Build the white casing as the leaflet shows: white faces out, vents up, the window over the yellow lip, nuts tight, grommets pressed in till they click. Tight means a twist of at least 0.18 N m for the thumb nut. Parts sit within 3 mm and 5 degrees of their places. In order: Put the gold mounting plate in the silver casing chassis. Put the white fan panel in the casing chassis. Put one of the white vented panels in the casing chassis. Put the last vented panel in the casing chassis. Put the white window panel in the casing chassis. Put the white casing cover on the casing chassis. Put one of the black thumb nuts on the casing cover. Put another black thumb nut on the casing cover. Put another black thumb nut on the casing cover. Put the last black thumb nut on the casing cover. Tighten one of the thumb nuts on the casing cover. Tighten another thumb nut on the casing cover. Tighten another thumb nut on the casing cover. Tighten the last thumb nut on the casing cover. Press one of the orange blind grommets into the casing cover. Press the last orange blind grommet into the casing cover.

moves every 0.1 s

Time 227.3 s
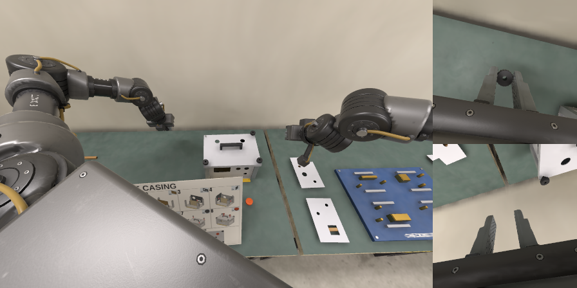C551 R570613351505574567400500507030e617539276 L439650394500591541600500499023e390555343

L572477479497523499500e528489518
L570477479497523499500e531487519
L570477479496522500500
L569478479496520501500
L565481480497517502500
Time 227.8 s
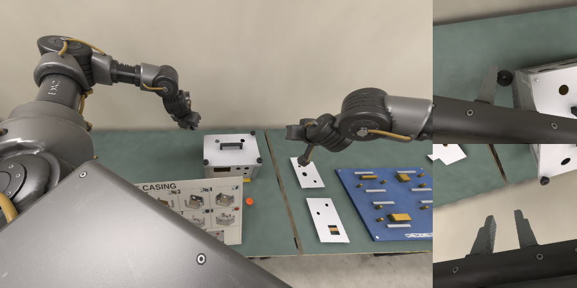C551 R570613351505574567400500507030e617539276 L471640385514593534594499465023e407549352

L555489483498513502500
L535505489499508501500
L515519495
L502519499
L499508500500500500500
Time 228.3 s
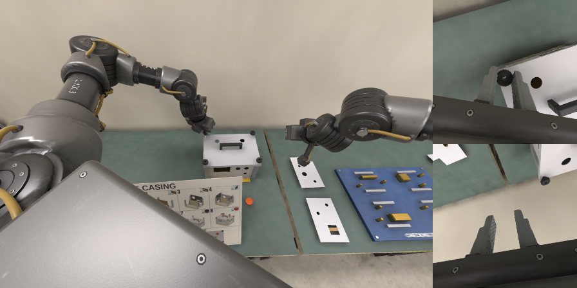C551 R570613351505574567400500507030e617539276 L487643380516594531589500454023e420550357

hold
hold
hold
hold
L499504500
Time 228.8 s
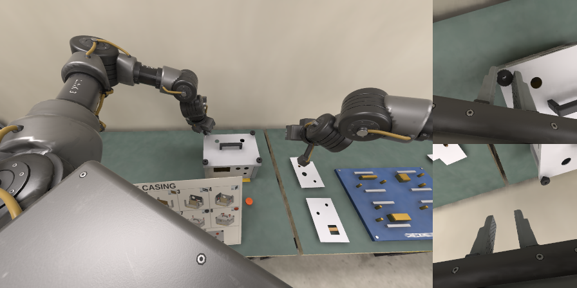C551 R569613352505574567400500507030e616539276 L486642380516594531589501453023e420550357

L499508500
L499510499
L500507499e501502501
L500504499e501499501
L500502500499500500500
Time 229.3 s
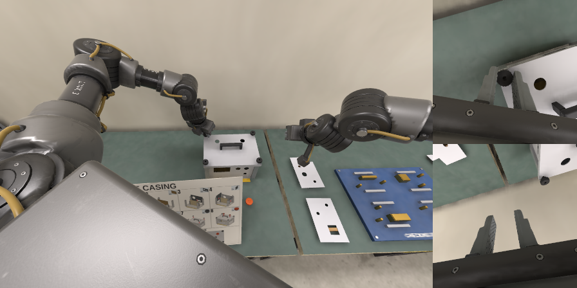C551 R570613352505574567400500507030e617539276 L486646380516594531589500454023e421552358

hold
hold
L501502499499523500500
L502502499499546500500
L502502498500560500500
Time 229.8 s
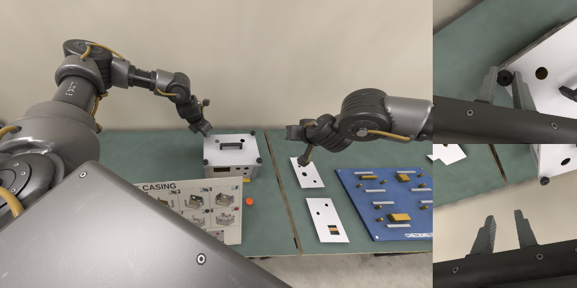C551 R570613352505574567400500507030e617539276 L487646380526594522564500423023e416552356

L501502498500562500500e488496497
L501502498500564500500
L500502498500564500500
L500502498500564500500
L499502498500560500500e540487510
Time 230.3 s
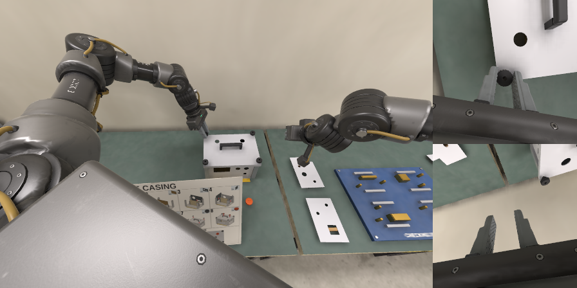C551 R569614352505574567400500507030e617539276 L487646379533594490471500404023e418549357

L500502499500541500500
L500502500
L500502501500504500500
hold
hold
